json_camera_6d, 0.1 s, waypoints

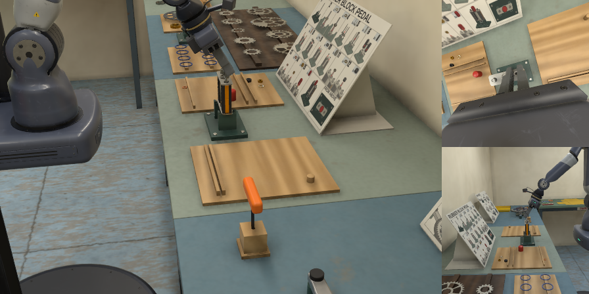R 17 -183 1271, 51 72 47, 15 47 -87, 11. Base. Camera 1456, -2 -88 -47
{"arm": {"position": [0.017, -0.183, 1.271], "rotation": [0.846, -0.516, -0.132, 0.150, 0.468, -0.871], "gripper": 0.011}, "base": [0.000, 0.000, 0.000]}

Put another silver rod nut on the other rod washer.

{"arm": {"position": [0.016, -0.184, 1.270], "rotation": [0.850, -0.511, -0.128, 0.152, 0.472, -0.868], "gripper": 0.009}, "base": [0.000, 0.000, -0.001]}
